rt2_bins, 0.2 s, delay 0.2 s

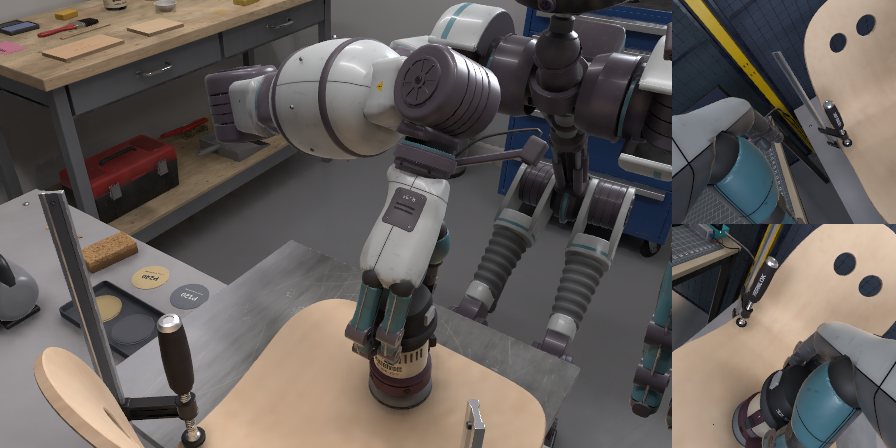R 763 57 325, -9 -3 -100, 100 3 -9, 64, tips 21 15 153, 30 100 155, 6 100 155. L 789 309 461, 0 0 -100, -100 0 0, 119, tips 21 14 152, 30 -130 154, 6 -130 154. Camera 1217 296 794, -67 -49 -55, -58 81 -1

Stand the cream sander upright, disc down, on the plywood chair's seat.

0 128 128 127 128 128 128 126 127 110 131 129 139 129 128 136 130 128 128 128 128 128 128 0 128 128 128 128 128 128 128 128 128
